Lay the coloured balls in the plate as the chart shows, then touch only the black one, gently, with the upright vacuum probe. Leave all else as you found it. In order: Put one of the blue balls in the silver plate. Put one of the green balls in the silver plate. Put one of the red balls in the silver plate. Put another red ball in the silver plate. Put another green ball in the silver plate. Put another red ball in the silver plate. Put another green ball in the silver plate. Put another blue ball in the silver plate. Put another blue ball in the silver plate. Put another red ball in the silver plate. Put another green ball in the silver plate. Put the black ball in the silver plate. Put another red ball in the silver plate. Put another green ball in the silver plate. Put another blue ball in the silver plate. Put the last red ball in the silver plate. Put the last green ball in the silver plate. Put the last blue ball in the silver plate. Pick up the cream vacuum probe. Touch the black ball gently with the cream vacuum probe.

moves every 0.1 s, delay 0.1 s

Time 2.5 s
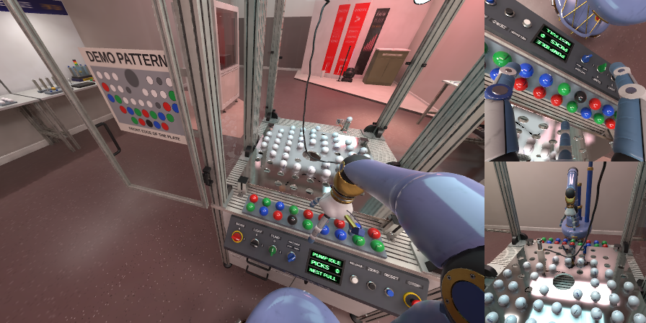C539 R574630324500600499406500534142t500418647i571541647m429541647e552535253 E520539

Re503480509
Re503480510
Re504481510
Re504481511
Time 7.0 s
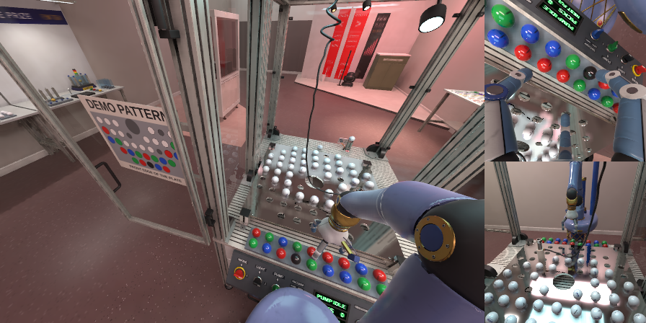C539 R579656317500600500404500529105t500437647i551530647m449530647e558536264 E520539

R508506491500493499500t500508500i491494500m509494500
R507506492500493499500t500508500i490494500m510494500
R507507492500493500500t500508500i490494500m510494500
R507507493500493500500t500508500i491495500m509495500
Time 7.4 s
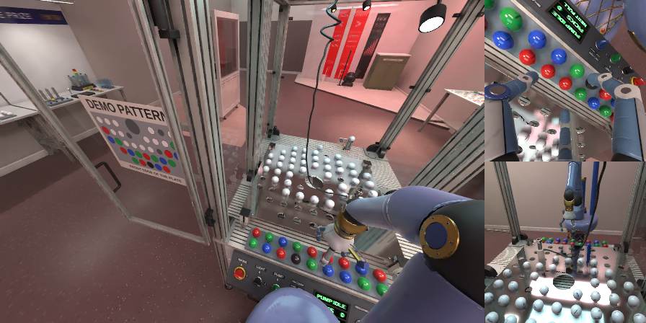C539 R583659314500600500402500519081t500446647i540523647m460523647e559536264 E520539

R506506494500493500500t500509500i495497500m505497500
R505506494500493499500t500512500i496498500m504498500
R505508494500493499500t500503499i495497499m505497499
R504509495500493500500t500510497i485492495m515492495
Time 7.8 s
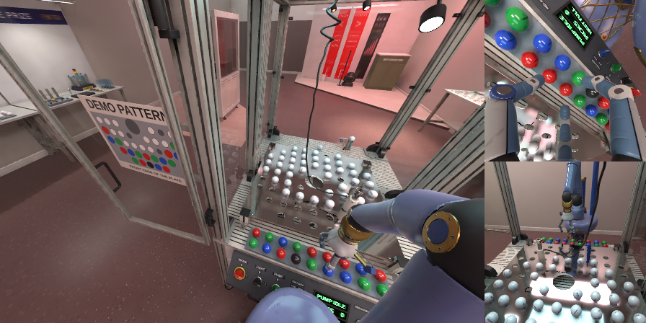C539 R585662311500600500400500509062t500458647i532518647m468518647e560537264 E520539

R504509496500493500500t500504500i500500499m500500499
R504509496500493500500t500507499i495498498m505498498
R504510496500493500500t500500501i507504502m493504502
R503510496500494500500
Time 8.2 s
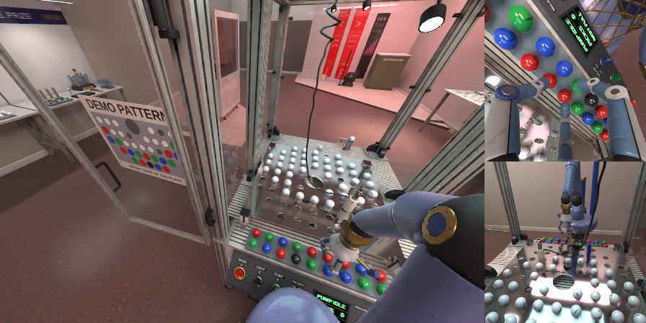C539 R587666309500600500400500498047t500465646i526515645m474515645e563538267 E520539

R503511497500494499500
R502512497500494499500
R502513498500495500500
R502512498500495500500
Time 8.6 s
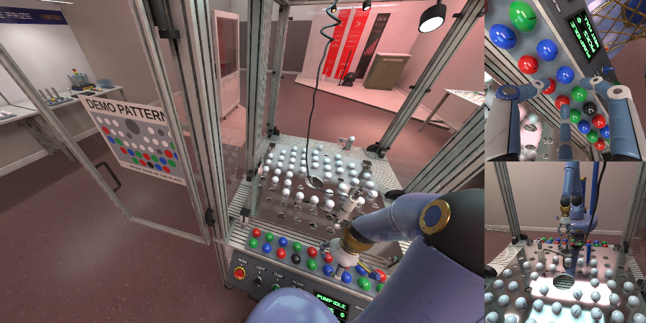C539 R588671307500600500401500488054t500465646i530517646m470517646e566539270 E520539

R501511499
R500509499500498500500
R500508499
R501507500
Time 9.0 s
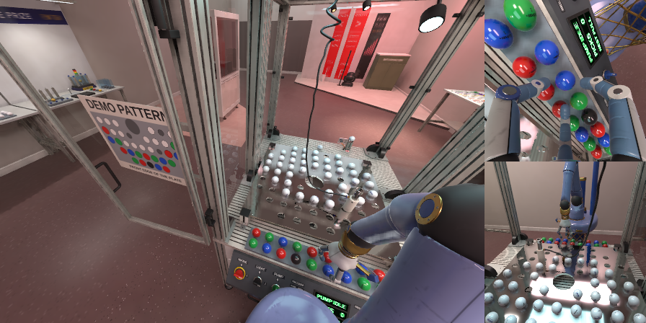C539 R589676307500600500401500483054t500465646i530517646m470517646e569541273 E520539

R500506500
R500505500
R500504500
hold
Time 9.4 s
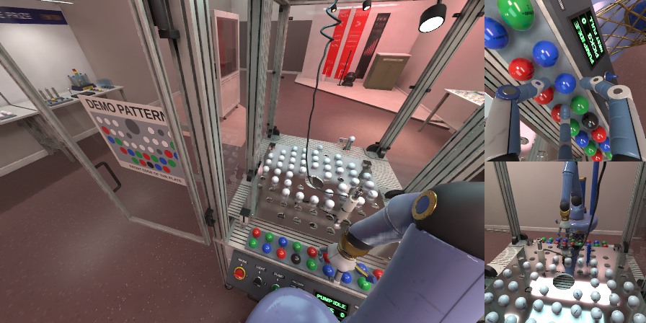C539 R589679307500600500401500483054t500465646i530517646m470517646e571543276 E520539

hold
hold
R500508500t500504500i496498500m504498500
R499516500
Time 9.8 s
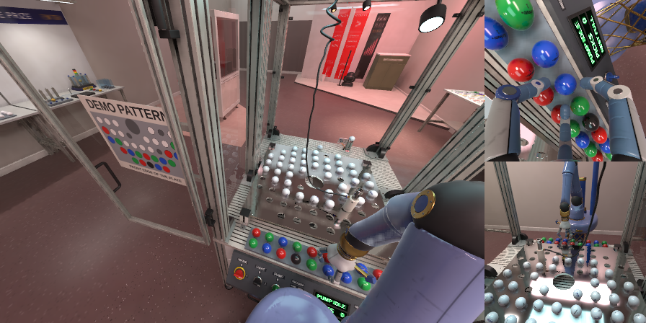C539 R589679307500600500401500483054t500465646i530517646m470517646e571543276 E520539

R500517500t500504500i496498500m504498500
R500513500t500504500i496498500m504498500
R500508500t500504500i496498500m504498500
R500504500t500501500i498499500m502499500
